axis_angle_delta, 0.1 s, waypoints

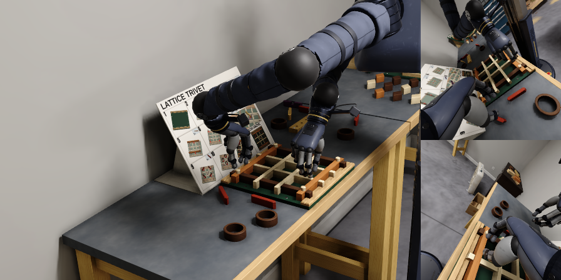R 231 204 79, 0 0 -100, 38 93 0, 22, tips 15 28 124, 23 65 126, 6 65 126, -10 40 66, -21 39 60. L 414 308 142, 0 0 -100, 37 93 0, 23, tips 15 -28 124, 24 -66 126, 6 -66 126, -10 -40 66, -21 -39 59. Base. Camera -2 1783 866, 29 -87 -39, -95 -29 -6

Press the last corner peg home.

right position: -0.7 -2.1 0.0; rotation: -0.45 0.39 -0.80 0.2; gripper: 2.2; thumb: 0.0 0.0 0.0; index: 0.0 0.0 -0.1; middle: 0.0 0.0 -0.1; ring: 0.0 0.0 0.0; little: 0.0 0.0 0.0
left position: 0.0 -0.1 0.0; rotation: -0.15 -0.24 0.96 0.9; gripper: 2.4; thumb: 0.0 0.0 0.0; index: 0.0 0.0 0.0; middle: 0.0 -0.1 0.0; ring: 0.0 -0.1 0.0; little: 0.0 0.0 -0.1
base: 0.0 0.0 0.0
